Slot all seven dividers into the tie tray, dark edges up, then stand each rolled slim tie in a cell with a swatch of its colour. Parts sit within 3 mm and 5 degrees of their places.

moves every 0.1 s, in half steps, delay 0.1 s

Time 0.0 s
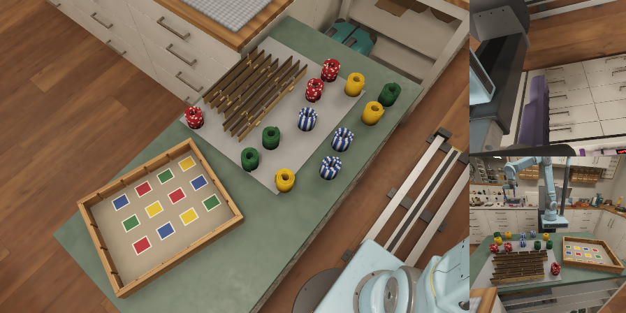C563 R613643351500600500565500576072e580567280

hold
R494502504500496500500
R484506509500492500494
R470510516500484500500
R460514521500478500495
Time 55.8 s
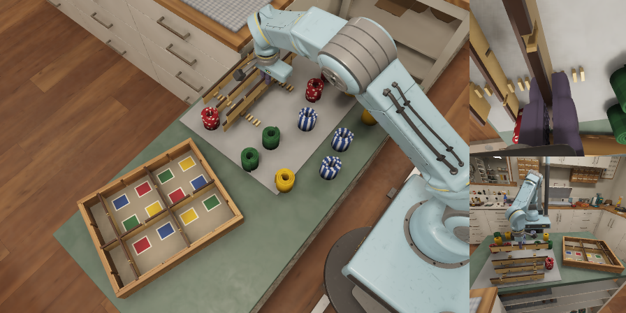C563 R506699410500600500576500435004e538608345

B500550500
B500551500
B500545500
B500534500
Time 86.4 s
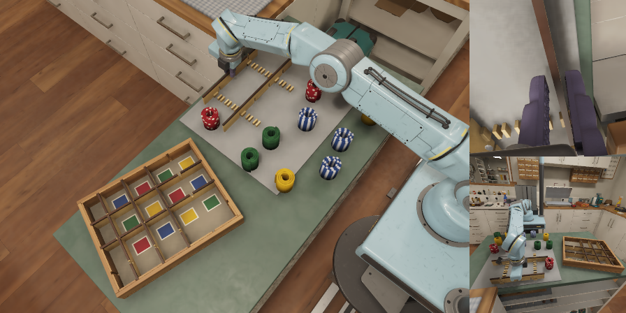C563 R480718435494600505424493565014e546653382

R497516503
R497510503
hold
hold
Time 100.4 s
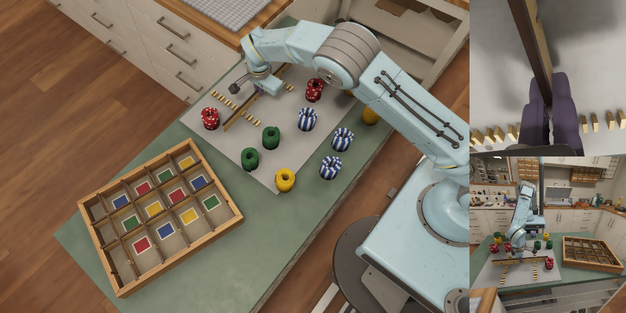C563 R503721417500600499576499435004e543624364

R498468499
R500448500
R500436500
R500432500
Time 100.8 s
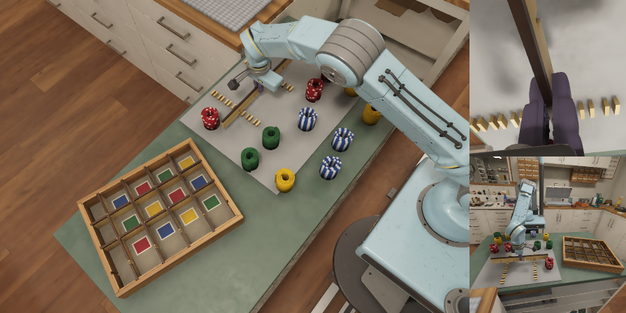C563 R503712418500600499576499435004e545618362

R501442498
R500456500
R500468500
R500484500
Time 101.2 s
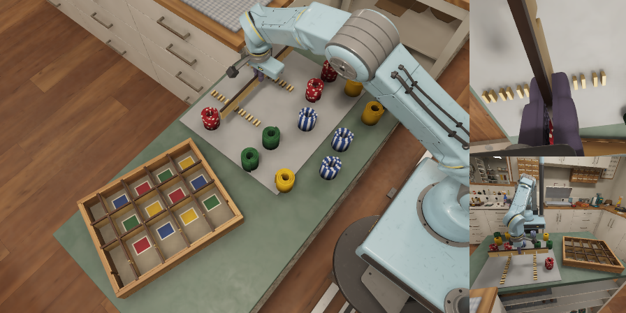C563 R503701417500600499576499435004e547613360

hold
hold
B500501500
B500507500
R500500500 B500517500
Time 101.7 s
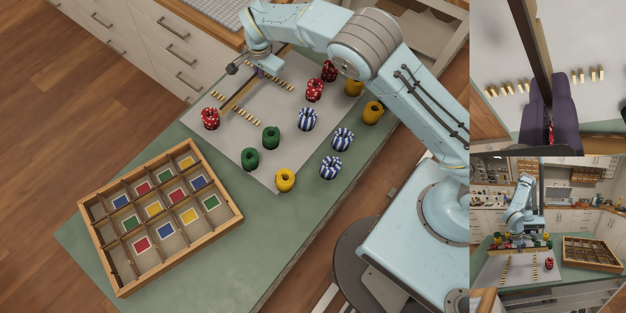C563 R503699417500600499576499435004e547612359

B500528500
B500538500
B500547500
B500554500
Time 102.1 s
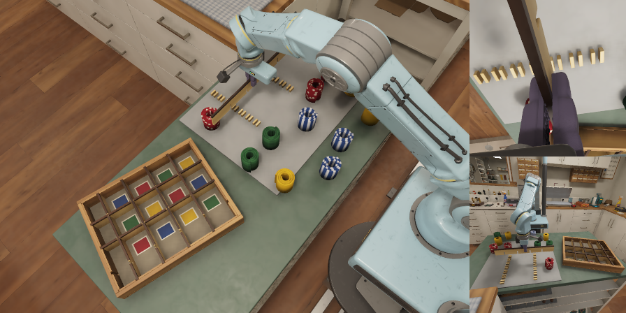C563 R494699407500600499576499435004e536612347

B500559500
B500562500
B500562500
B500560500
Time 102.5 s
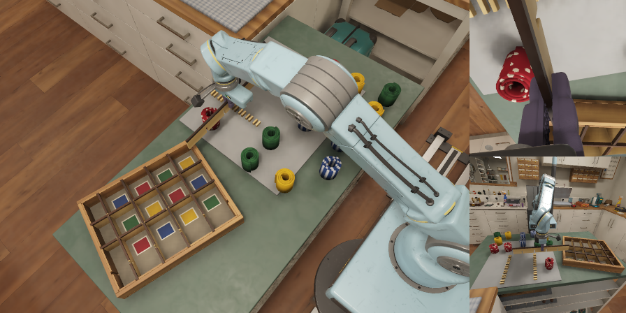C563 R476699387500600499576499435004e519612327

B500557500
B500550500
B500542500
B500533500
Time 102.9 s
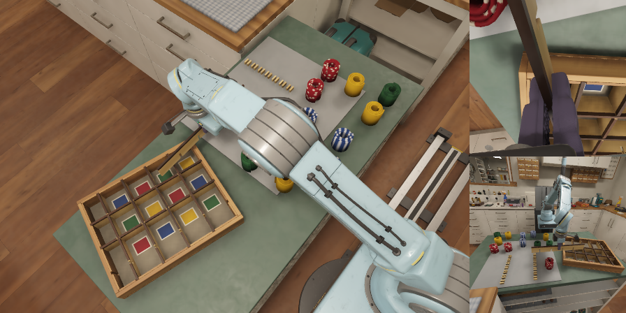C563 R461699369500600500576499435004e504612309

B500523500
B500512500
hold
hold
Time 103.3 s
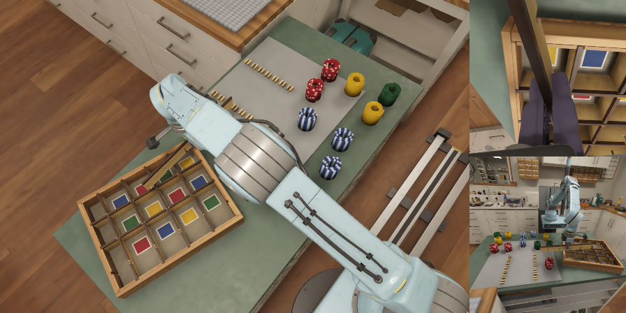C563 R455699362500600499576499435004e499612304

hold
hold
hold
R500500496500494500500
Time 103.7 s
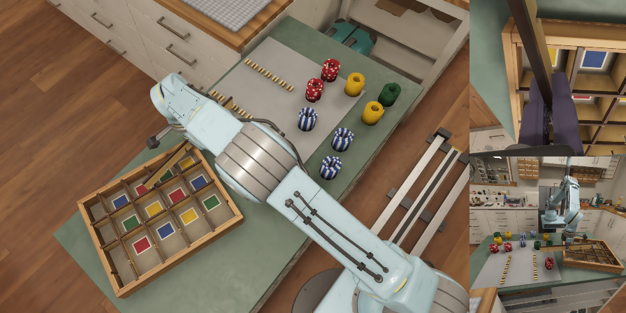C563 R455699362500600499576499435004e500612305

R499500491500486500500
R498500484500480500500
R497500480500474500500
R496500477500468500500
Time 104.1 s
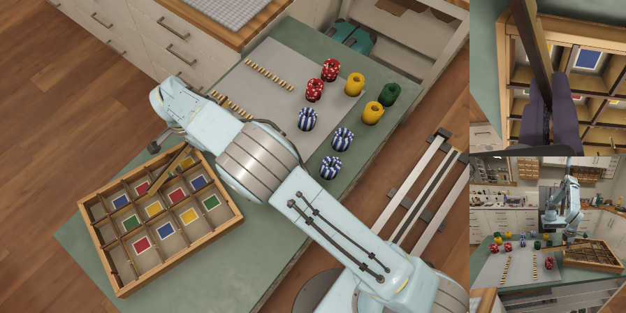C563 R455700359500600499585499447004e500611304

R497500475500464500500
R495500474500464500500
R496498473500464500500
R497500473500464500500
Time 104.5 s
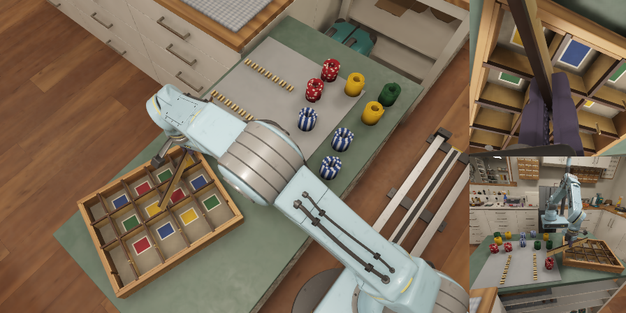C563 R454700354500600500596500472004e502608302

R497500473500464500500
R497500475500466500500
R496498473500466500500
R496500473500464500500
